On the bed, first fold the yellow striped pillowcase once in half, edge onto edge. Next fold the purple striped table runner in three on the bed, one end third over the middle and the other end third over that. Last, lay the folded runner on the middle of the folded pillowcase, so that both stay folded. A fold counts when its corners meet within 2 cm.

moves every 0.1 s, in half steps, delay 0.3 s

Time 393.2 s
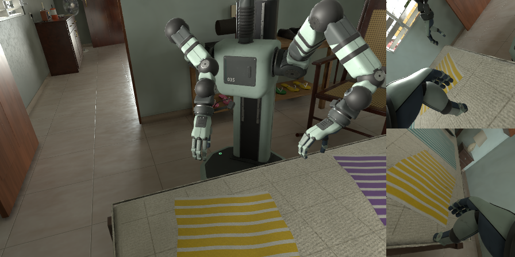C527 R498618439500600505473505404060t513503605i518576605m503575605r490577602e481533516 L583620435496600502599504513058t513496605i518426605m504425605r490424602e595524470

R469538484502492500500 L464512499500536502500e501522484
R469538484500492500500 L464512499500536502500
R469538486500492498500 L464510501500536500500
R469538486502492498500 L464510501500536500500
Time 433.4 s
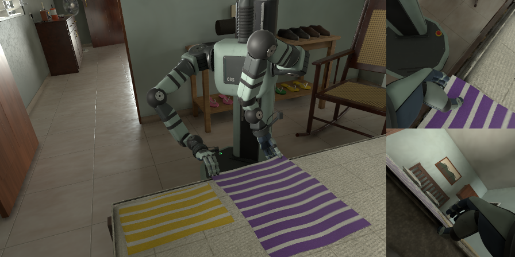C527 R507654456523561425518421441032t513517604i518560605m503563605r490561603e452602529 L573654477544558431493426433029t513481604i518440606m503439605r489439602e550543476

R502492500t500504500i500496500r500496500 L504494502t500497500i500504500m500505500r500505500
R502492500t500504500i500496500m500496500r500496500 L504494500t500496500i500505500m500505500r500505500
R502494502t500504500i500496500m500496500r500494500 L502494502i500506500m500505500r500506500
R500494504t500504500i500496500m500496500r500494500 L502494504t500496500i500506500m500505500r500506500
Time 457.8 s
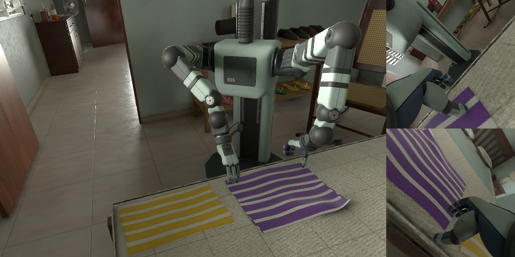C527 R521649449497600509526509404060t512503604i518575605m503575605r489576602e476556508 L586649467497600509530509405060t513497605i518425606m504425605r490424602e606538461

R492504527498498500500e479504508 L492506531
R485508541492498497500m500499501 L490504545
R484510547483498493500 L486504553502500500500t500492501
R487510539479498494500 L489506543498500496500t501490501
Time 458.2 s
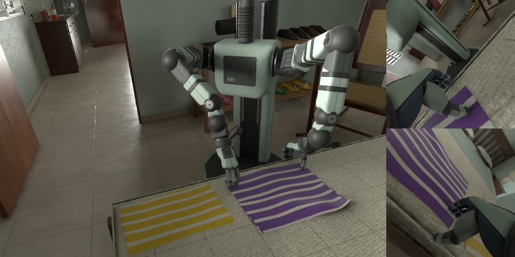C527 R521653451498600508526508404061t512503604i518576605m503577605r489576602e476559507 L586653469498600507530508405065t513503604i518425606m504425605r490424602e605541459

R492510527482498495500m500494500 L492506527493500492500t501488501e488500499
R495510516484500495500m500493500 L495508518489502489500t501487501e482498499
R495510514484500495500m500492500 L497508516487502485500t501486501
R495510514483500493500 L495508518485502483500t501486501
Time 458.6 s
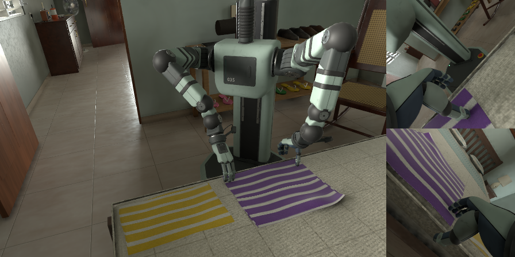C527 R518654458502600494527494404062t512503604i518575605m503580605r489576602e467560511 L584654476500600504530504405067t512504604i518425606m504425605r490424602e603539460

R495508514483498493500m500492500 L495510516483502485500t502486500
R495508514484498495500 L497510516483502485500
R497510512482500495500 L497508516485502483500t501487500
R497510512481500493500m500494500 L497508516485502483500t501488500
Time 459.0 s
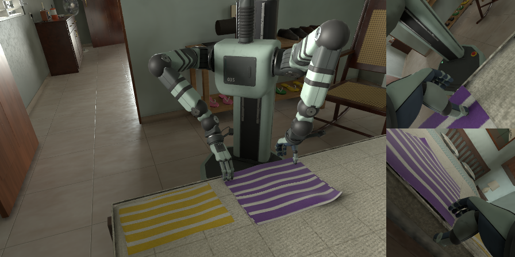C527 R518656459506598481527480406061t512503604i518575605m503578605r489576602e462564514 L583655479511599492528489405062t512500604i518425606m504425605r490424602e598537461

R495510512483500493500 L499510514483504485500t501489500
R495510512484500495500 L499510514483504485500
R497510512482500495500 L499508514483504483500
R497508510482500495500 L499508514485504483500
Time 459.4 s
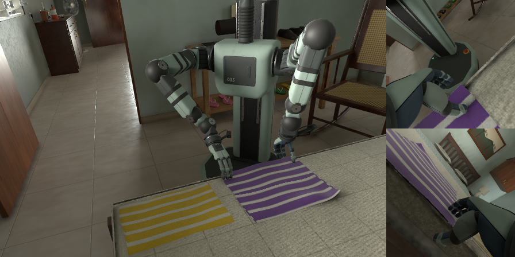C527 R517657461510594468527466410060t512503604i518575605m503576605r489576602e458570516 L583657481522595478525473407059t513497604i518425606m504425605r490424602e588536462

R495508510482498495500 L499510514485504485500
R497510510481498493500 L501508514483506485500t500490501
R497510510481500493500 L501508514483506483500t500490501
R497508510482500495500 L501508514483506483500
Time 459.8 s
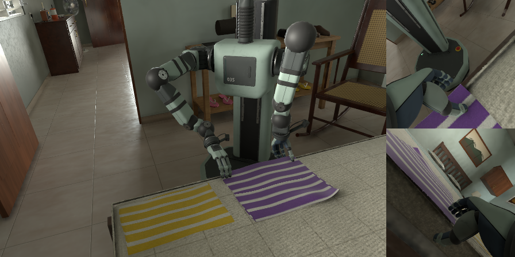C527 R517658462513589455525454415060t512503604i518575605m504575605r489576602e457577516 L583658482532588465518458411059t513496604i518425606m504425605r490424602e576537464

R497508508482500495500 L501508514483506485500
R497508508481500493500e499556518 L501508512483506485500
R497508508484500495500e496556524 L501508512485506485500t499490500e450530522
R496504506490502497500 L501506508491504491500e475522508
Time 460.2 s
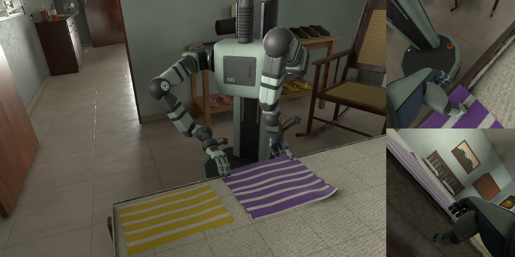C527 R516660463517581444524441423060t512503604i518575605m504575605r489576602e458588518 L583659484540578452508445417059t513497605i518425606m504425605r490424602e561540469

Rm499496499 Le494510500
R500502502498500500500 Lt499490500
hold
Rm500497500
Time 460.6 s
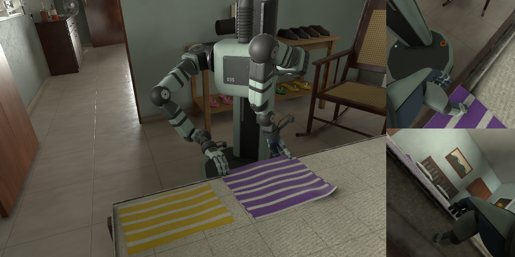C527 R516661464520575436522433429060t512503604i518575605m504575605r489576602e457597521 L583660485544570443500437423059t514497605i518425606m504425605r490424602e551545473

R500500502m500497500 Lt498490500
R499500508
R497498512m500497500e487506515 L502498502
R499484508m500498500e477498520 L502484502
R500472502e481490514 L500474502500502500500
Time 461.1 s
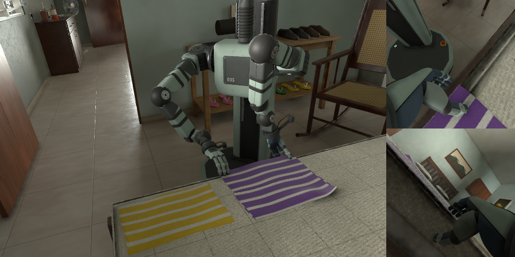C527 R516661464520574436522433429060t512503604i518575605m503575605r489576602e457598521 L583660485544569443500437423060t513497605i518425606m504425605r490424602e551545474

R502480498492500497500m500501500e489512515 L494482500492504497500t500499500e493490513
R500498496481500493500m500502500e498544526 L488500501483506493500t501507500e473518514
R500508496477500492500e505560532 L482510501479508494500t501508500e461536515
R500508494479500494500t500502500i500498500m501500500r500499500e509554531 L482510499480508496500t501505500i500501500m500502500r500502500e467538513
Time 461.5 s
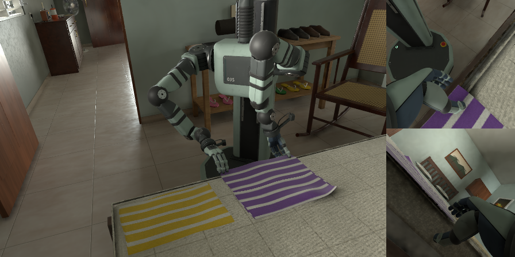C527 R515659466520574436522433429059t512503604i518575605m503573605r489576602e454598524 L583658485544570444500437422052t512490605i518425606m504425605r490424602e552542474

R506504479486500497500m500499500e510538519 L495506484488504497500e499526488
R511500465t500503500i500498500m500498500e510520505 L507502467i500500499r500501500e533510463
R511496467r500498500e508504495 L513496467t500501500i500499500r500501500e538498467
R508492479t500503500i500498500r500499500 L510492479t500493500i500503500m500502500r500504500e525490484
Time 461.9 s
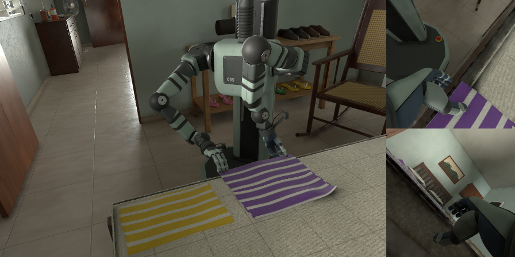C527 R516658464523564426519423439059t512503604i518575605m503575605r489575602e454608531 L580658485544559432493427432057t513495605i518425606m504425605r490424602e545548477

R504490494t500503500r500496500 L506490494t500501500i500502500r500501500e510492497
R500492500t501510500i500495500m500498500r500494500 L502492502t500498500i500504500m500505500r500504500e502494502
R498492504t500502500i500498500m500499500r500499500 L500494504t500497500i500505500m500505500r500504500e500496502
R500492506t500504500i500495500m500496500r500498500 L500494506t500497500i500505500m500505500r500505500e500496502
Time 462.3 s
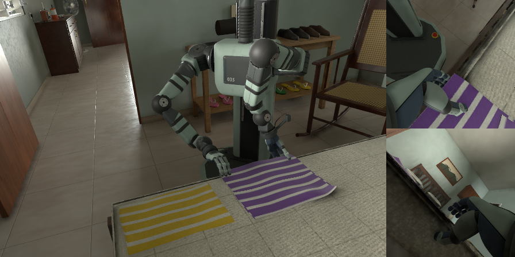C527 R518658458523562425519421441055t512506604i518573605m503573605r489574602e456610531 L581658479544558431492426433056t513494605i518425605m504427605r490427602e551548472

R500492504t500503500i500495500m500495500r500496500 L502492506i500505500m500505500r500505500
R500494504t500504500i500495500 L502492504t500496500i500505500m500505500r500505500
R500494504t500504500i500495500m500495500r500495500 L500494504i500505500m500505500r500505500
R498492504t500504500i500495500m500495500r500495500 L500494506t500496500i500505500m500505500r500505500
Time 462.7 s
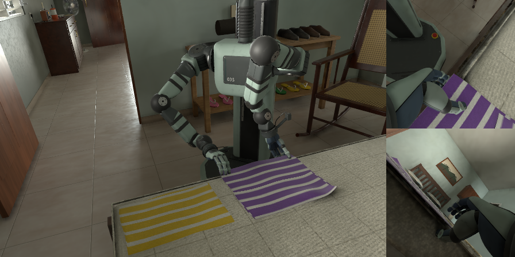C527 R517656458523562425518421441047t513511604i518570605m503572605r489570602e455609530 L581656479544558431492426433048t513492605i518430605m504431606r490431602e552547472

R498492504i500495500m500495500r500495500 L500492506t500496500i500505500m500504500r500504500
R500494506t500503500i500496500m500495500r500494500 L500492506t500495500i500505500m500504500r500505500
R500494506t500503500i500496500m500495500r500494500 L500494506t500495500i500505500m500504500r500504500
R500492504t500503500i500496500m500495500r500494500 L502494504t500494500i500505500m500505500r500505500
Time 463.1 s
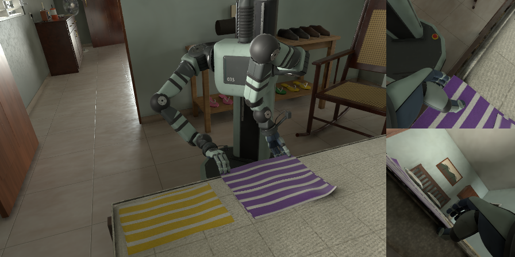C527 R517655459523562425518421441036t513515604i518563605m503565605r489564602e454609531 L582655480544558431492426433037t513487605i518437605m504438606r490437602e552545473

R500492502t500503500i500496500m500495500r500495500 L502492504498500500500t500494500i500505500m500504500r500504500
R500494502t500505500i500496500m500495500r500495500 L502492502t500493500i500505500m500505500r500505500
R500494502t500503500i500496500m500495500r500496500 L502494502t500494500i500504500m500504500r500504500
R500492500t500504500i500496500m500495500r500495500 L502494502t500494500i500505500m500505500r500505500
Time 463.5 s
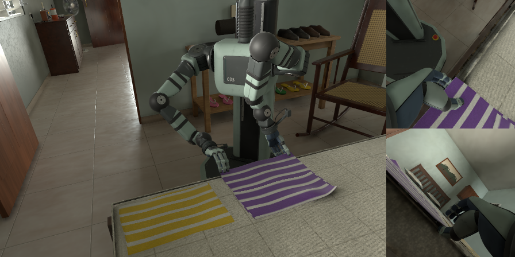C527 R517654460524562425518421441027t513518604i518558605m503559605r489557602e454608531 L582653481544558431492426433026t513482605i518443605m504443606r490443602e552544474

Rt500504500i500496500m500495500r500494500 L502494502t500493500i500506500m500506500r500506500
R500494504i500495500m500495500r500494500 L502494504t500493500i500506500m500506500r500506500
Rt499504500i500495500m500495500r500494500 Lt500493500i500506500m500506500r500506500
Rt499504500i500495500m500495500r500494500 Lt500493499i500506499m500506499r500506500
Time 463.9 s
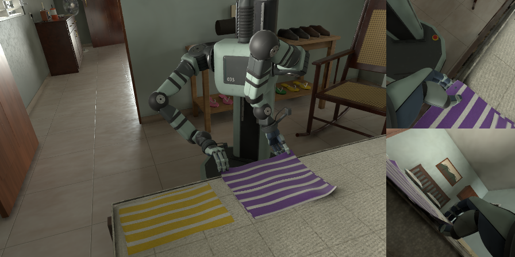C527 R517652460523562425518421441018t513522604i518553605m503553605r489552603e453607531 L582652481544558431492426433014t513475605i518449606m504449606r490448602e552543474

Rt500504500i500495500m500495500r500494499 Lt500493500i500506499m500506500r500506500
Rt500504500i500495500m500495500r500494499 Lt500492499i500507498m500506499r500506499
Rt500504500i500495499m500495500 Lt500496499m500507499
R502496500502500500500t500504500i500494499m500495500 L502496500502500500500t501477492i499513495m500508496
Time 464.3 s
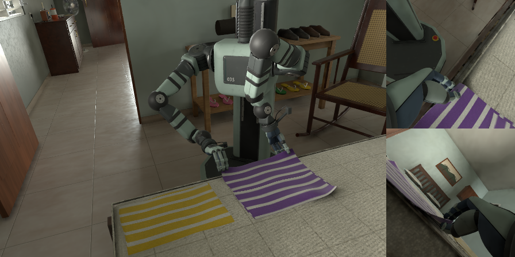C527 R517652460523562425518421441009t513526604i518548605m503548605r489545603e453606531 L582651482544558431492426433001t513468605i518454606m504455606r490454603e552542475

R504482494510500503500t500505500m500495500 L504482494508496503500t504461482i497520490m501512493
R505466488519500507500t500506500 L505468488516494505500t506450470i496526485m502515490r500501500
R507458487521500506500t501512496i499494498m501495497 L507462485521492506500
R505460490521500506500t503529487i498484493m502490494 L507462485521492506500
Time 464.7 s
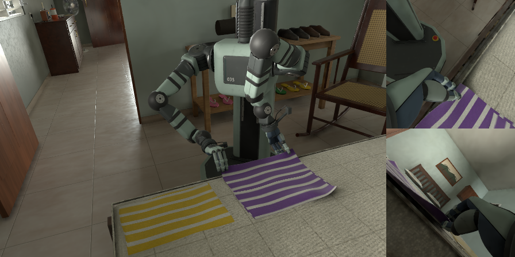C527 R517652460524562425518422441000t513529605i518543605m503542606r489539602e453606531 L582651481544558431492426433000t513470607i519457606m503458607r490461602e552542474

R504474494t506541475i497476486m502486491 L505476492t507453471m502515491
R502490500504500502500t506542473i497475485m502486491 L502492498504498502500
Rt506540474m503487492
hold
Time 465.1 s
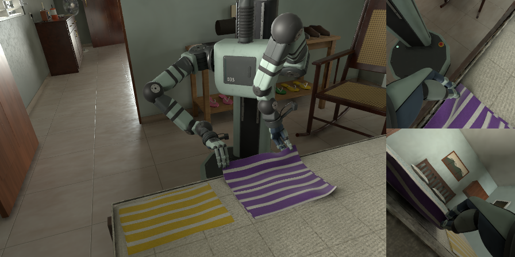C527 R518645458521572433521430431000t513530605i518542606m503540606r489539602e449593527 L583645479544567441498434425000t513467606i518456606m503458606r489461602e570530471

Ri497477486
hold
Rm502486491
L502500502
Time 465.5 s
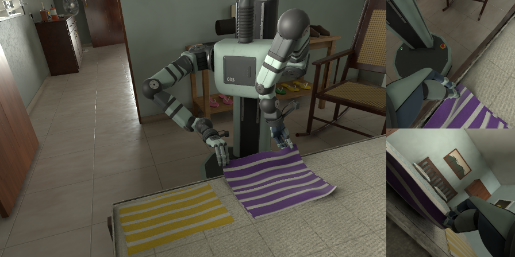C527 R518643457520574436522433429000t513534604i518540605m503539606r489539602e449591527 L583643478544570444500437422000t513467606i518456606m503458606r489461602e572529471

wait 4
R497494514510500503500 L495494514512496503500
R494488531521500506500 L492488529525490508500
R491484537525500508500 L489484535529488510500
R491484537525498508500i497476486 L489484535531488510500
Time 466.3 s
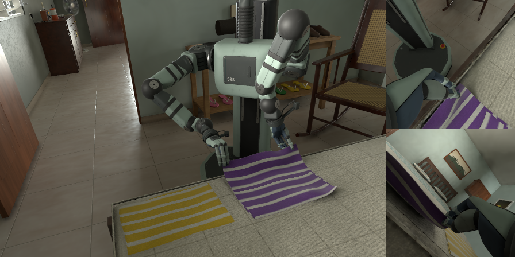C527 R518643457520574436522433429000t513535604i518541605m503540606r489539602e449591527 L584643478544570444500437422000t513467606i518456606m503458606r489461602e572529471

R489486535525498508500 L489486533531488510500e559504485
R491486535527500508500t506536476e491428511 L491488533531488510500
R491486537527500508500 L491488535531488510500
R491486537525500508500 L491486535531488510500
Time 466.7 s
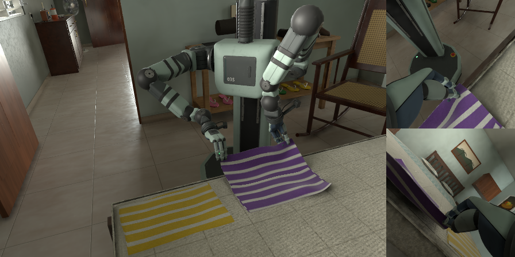C527 R516641464516585450525447419000t513535604i518541605m503540606r489539602e444579529 L581641485543582463510455411000t513467606i518456606m503458606r489461602e583526469

R489486537527500508500 L491486535531488510500
R489488537527500510500 L491488535531488510500
R489490535527500510500 L491490535531488510500
R491490533525500508500 L490490531529488508500
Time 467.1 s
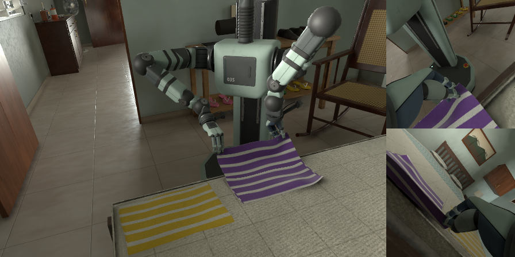C527 R514638472511593466528464411000t513536603i518542605m503540607r489539602e443563531 L579638493539591486520477405000t513467606i518456606m503458606r489461602e594528466

R492492521516500505500 L494492521518492505500
hold
R498500502
hold
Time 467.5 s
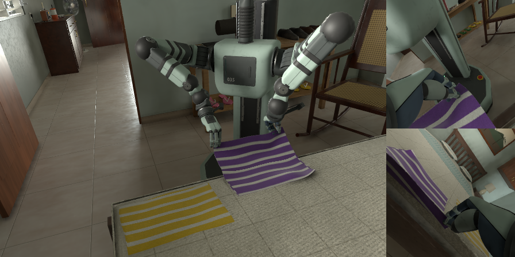C527 R511636480505599484529483406000t513537603i518542605m503541607r489539602e449548530 L576636501532594511530501404000t513467606i518456606m503458606r489461602e603533464

hold
hold
R500498504 L500500504
R497498512 L497500512
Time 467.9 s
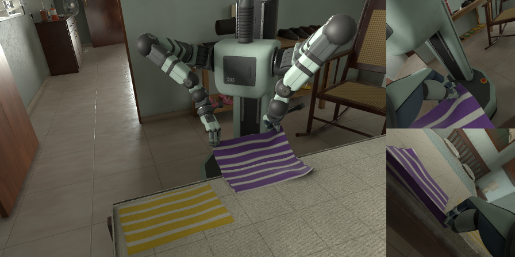C527 R511636481504599487529486405000t513537603i518542606m503541607r489539602e449547530 L576635502532594514531503405000t513467606i518456606m503458606r489461602e604534463

R494498521 L494500523
R494498521 L494498525
R495498514 L495496518
R505486490 L503486490496502500500
R513474465498500500500 L513476461492502499500
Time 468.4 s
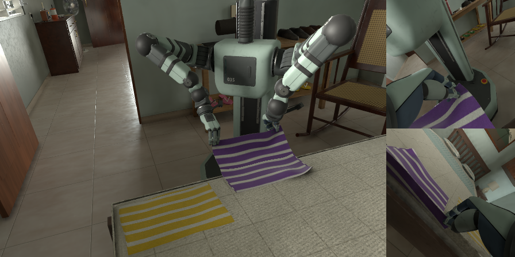C527 R510635483504599487529486405000t513537603i518542606m503541607r489539602e448546531 L575636504532594514531503405000t513467606i518456606m503458606r489461602e603534463

R520472450496500498500 L520472446488504499500
R522478446494500498500 L522476444484504501500
R522484444494500498500 L522484446480506504500
R523490442494500498500e520514472 L522492448480506506500
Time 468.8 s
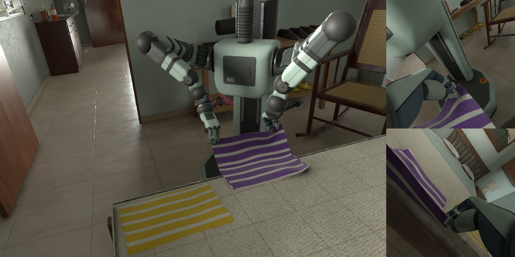C527 R510634482504599486529486405000t513537603i518542606m503541607r489539602e450544531 L575634504532594511530501404000t513467606i518456606m503458606r489461602e604531465

R523498442492500497500e518522471 L522498450480504506500
R522506444e522524468 L520506454481504508500
R520516446496500498500 L519516458483504507500
R518526450496500498500 L517524463487502507500
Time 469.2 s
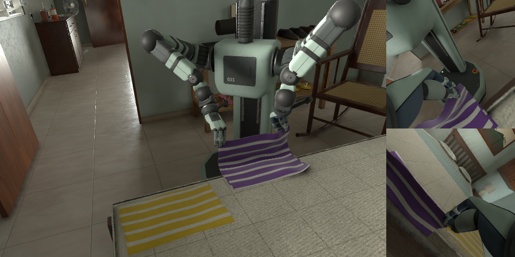C527 R516629468506598482529481406000t513537603i518542605m503541607r489539602e455544526 L581629489530595496526488404000t513467606i518456606m503458606r489461602e609524472

R515536457 L514536469491502507500
R511546465498500500500 L512546475494502506500
R510554475 L511554481496500504500e499542466
R507554483 L507554485498500504500
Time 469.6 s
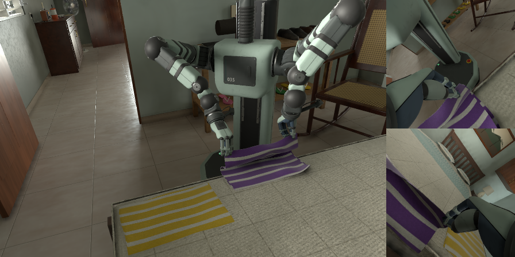C527 R520633456507597478529477407000t513537603i518542605m503541607r489539602e460550519 L585633479524596484525478406000t513467606i518456606m503458606r489461602e613524473

R502534494 L503534492
hold
R498502504
R498502504500500500500
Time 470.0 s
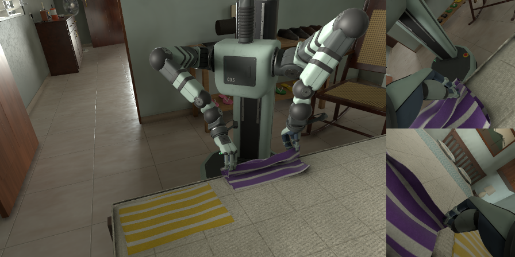C527 R522644450507597478529477407000t513537603i518542605m503541607r489539602e464559513 L587644474520596481525476406000t513467606i518456606m503458606r489461602e613532466

hold
hold
hold
L498498502
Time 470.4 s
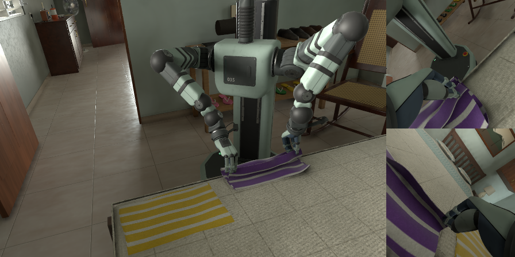C527 R522645449507597477529476407000t513537603i518542606m503541607r489539602e464560513 L587645474520596481525476406000t513467606i518456606m503458606r489461602e613533466

hold
L498498502
hold
hold
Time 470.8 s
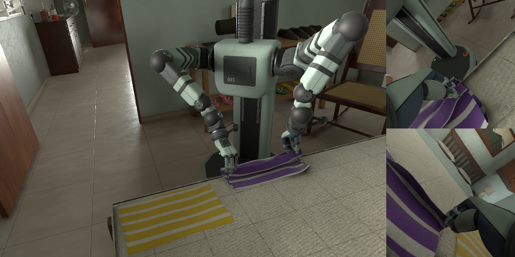C527 R522645449507597477529476407000t513537603i518542606m503541607r489539602e464560513 L587645474520596481525476406000t513467606i518456606m503458606r489461602e612533466

hold
R502504496 L503502490
R503508490500500500500 L506504479
R505510488 L508506475498500498500
R503508488496500498500t506534478 L508506475494500498500
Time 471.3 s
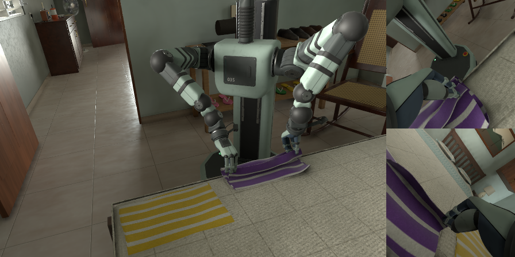C527 R522645449507597477529476407000t513537603i518542606m503541607r489539602e464560513 L587645474520596481525476406000t513467606i518456606m503458606r489461602e612533466

R505500486492500497500t504525486i498483491m502491493r500503501 L506502479492502497500t504464481i498519490m501509494r500498500
R505498486488500495500t501512496i499492496m501496496 L507496485488502497500t501480493i499511496m500505497r500499500
R505500486483500493500t500496501i500505500m501505499r500507500 L505498488484502495500t500498498i500500499m500498499r500495499
R505502486479500494500t499498501i500499499m502501498r500504500 L505502488479502494500t500496498i500502499m499501498r501499499
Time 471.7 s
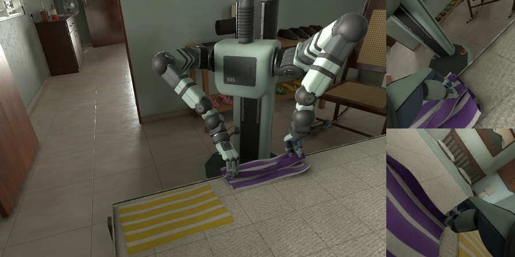C527 R523647446507597476529475408000t513537603i518542606m503541607r489539602e466562511 L588647468521596479525474407000t513467606i518456606m503458606r489460603e612534465

R505502484477500494500t499495501i500500498m502503498r500506500 L503504484477504494500t500498497i499499499m500498499r501495499
R505502484477500494500i500499498m502501498r500503500 L503502484477504494500t500493497i499500499m500501499r501499500
R505498484477500492500t499494500i499504499m502506499r500505500 L505498486477504492500t500496497i500495499m500497500r500496500
R505496486477500492500t499491499i500507500m500507500r500507500 L505494488477504494500t500499497i500489497m500494499r500493500
